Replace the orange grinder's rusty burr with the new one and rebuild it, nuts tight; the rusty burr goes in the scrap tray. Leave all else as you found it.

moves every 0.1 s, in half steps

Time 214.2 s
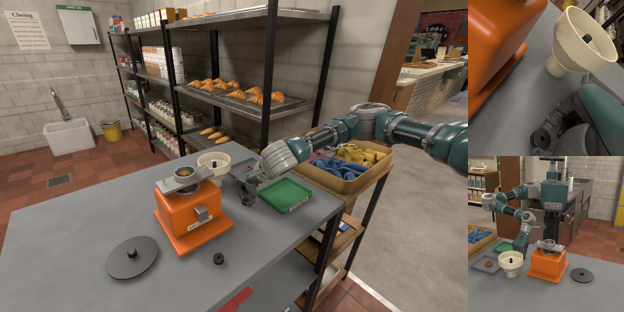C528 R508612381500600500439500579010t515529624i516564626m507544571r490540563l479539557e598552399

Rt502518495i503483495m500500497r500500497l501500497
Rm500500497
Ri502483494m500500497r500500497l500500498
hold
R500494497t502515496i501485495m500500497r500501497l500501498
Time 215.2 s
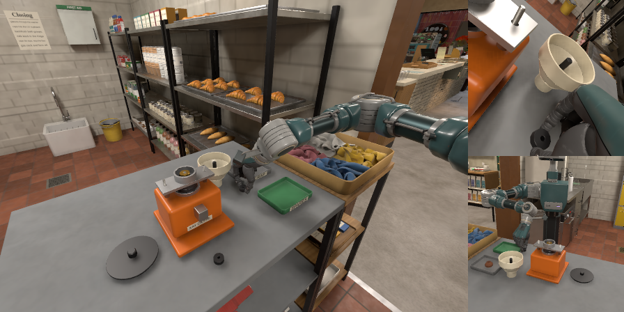C528 R505596381500600500439500579010t515529624i515564626m507545563r490541557l479540552e596546399

R459408486i502487496m500500499r500501499l500501499
R449412485t501513496
R442418483r500501499
R437424480t501514496r500501499l500501500
R433430479t502515496i502486496
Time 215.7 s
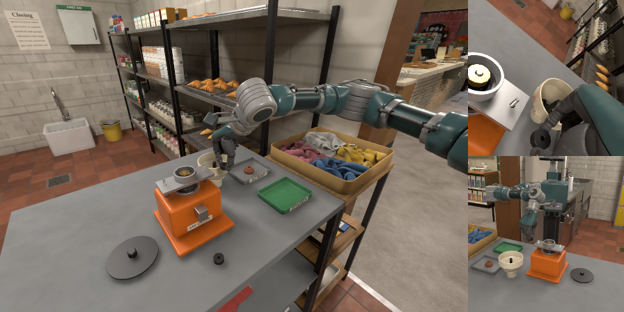C528 R491574377500600500439501579010t515529624i515564626m507545563r490543556l478542551e583536394

R433442479t502516495i503485495e437468466
R438458482e441470465
R455480488
R475502491t502517495i502484495
R490506496i502483494
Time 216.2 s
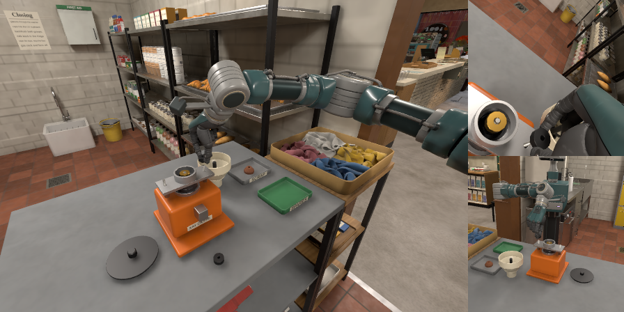C528 R478568374501600500439501579010t515529624i516564626m507545563r490543556l478542551e570530387

hold
hold
hold
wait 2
R502500496
hold
